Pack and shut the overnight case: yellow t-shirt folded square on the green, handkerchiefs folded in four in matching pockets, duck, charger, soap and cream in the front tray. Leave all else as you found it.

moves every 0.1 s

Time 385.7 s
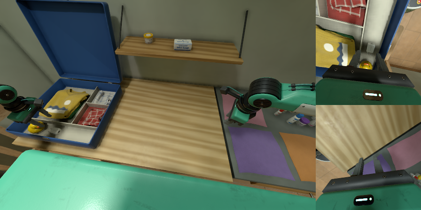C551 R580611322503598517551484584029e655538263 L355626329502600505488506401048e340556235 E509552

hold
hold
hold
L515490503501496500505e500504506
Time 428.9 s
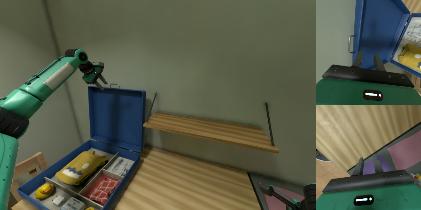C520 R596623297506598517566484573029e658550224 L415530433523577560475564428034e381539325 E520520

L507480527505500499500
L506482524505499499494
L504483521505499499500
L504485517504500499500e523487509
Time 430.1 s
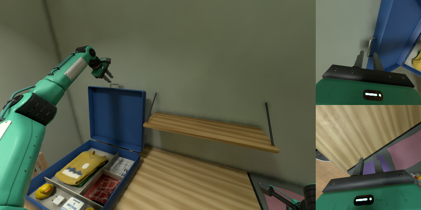C520 R596623297506598517566484573029e658550224 L419524451525571566476571433028e398532334 E520520

L504513512
L505513512
L504514512
L504513511
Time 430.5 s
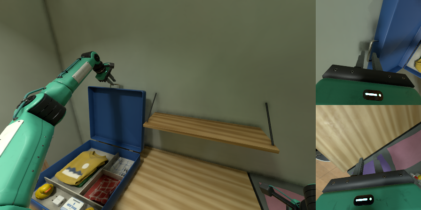C520 R596623297506598517566484573029e658550224 L421530457525571566477571433022e403533337 E520520

L504511509
L503508507
L502504503
hold
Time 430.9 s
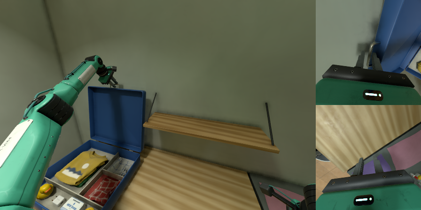C520 R596623297506598517566484573029e658550224 L422534461525571566476571433022e407534339 E520520

hold
hold
hold
L501499498500500500496
hold
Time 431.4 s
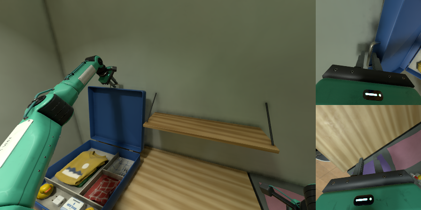C520 R596623297506598517566484573029e658550224 L422534461525571566477571433018e408534339 E520520

L500498497500500500496
hold
L500499497501500500496
hold
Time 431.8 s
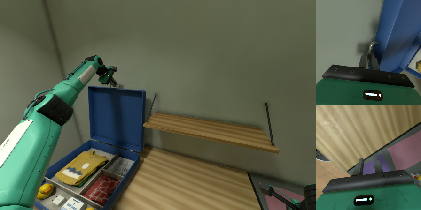C520 R596623297506598517566484573029e658550224 L422534460525571566476571433010e407534339 E520520

L501498499500500500497
hold
hold
hold
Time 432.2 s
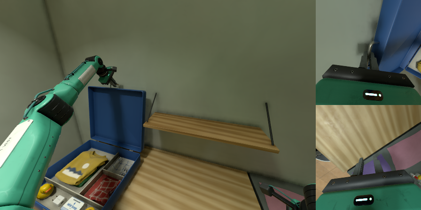C520 R596623297506598517566484573029e658550224 L422535460524571566476570433008e407534339 E520520

L501498499501499500497
L501498499501499500505
hold
L501498499500499499500
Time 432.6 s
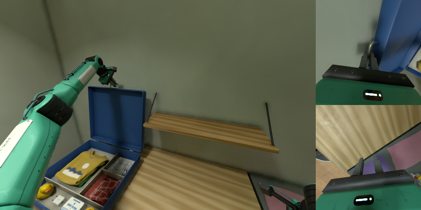C520 R596623297506598517566484573029e658550224 L422535460524571566475570433008e407534339 E520520

hold
hold
hold
hold
Le508505505
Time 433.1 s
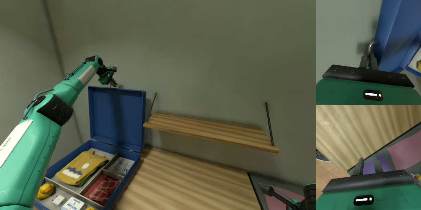C520 R596623297506598517566484573029e658550224 L422535460524571566475570433008e407534339 E520520

L502497499e510508506
Le511508506
Le512507506
Le512506506
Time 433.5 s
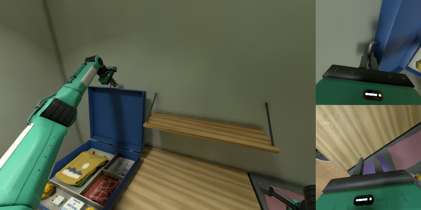C520 R596623297506598516566484573029e658550224 L422535460524571566475570433008e409538341 E520520

Le512505505
Le513505505
Le513504505
L502497499e513503505
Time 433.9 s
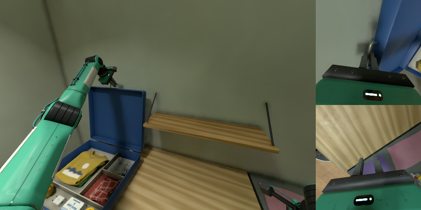C520 R596623297506598517566484573029e658550224 L422535460524571566475570433008e412541343 E520520

Le514502505
L500496495
L498495489
L495494482
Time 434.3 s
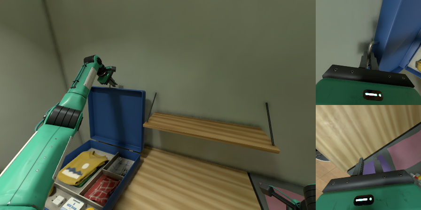C520 R596623297506598516566484573029e658550223 L421534458524571567476571434008e412545343 E520520

L494494478
L493493476
L492494474
L490495472
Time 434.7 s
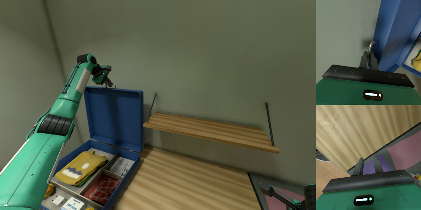C520 R596623297506598517566484573029e658550224 L417532448524570567476571434008e403553341 E520520

L489495469
L488496465
L488497461
L487499459
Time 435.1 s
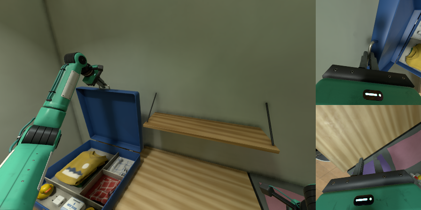C520 R596623297506598516566484573029e658550224 L412531433524570567476571434008e392561336 E520520

L487500459
L487502458499500499500
L486503457
L486505457
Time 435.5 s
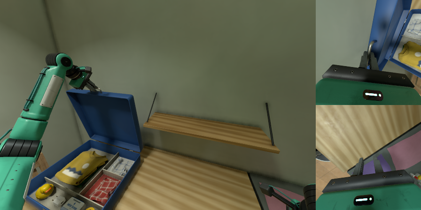C520 R596623297506598516566484573029e658550224 L406533416524570567476571434008e379568327 E520520

L487507459
L487509460
L487511460
L488511465
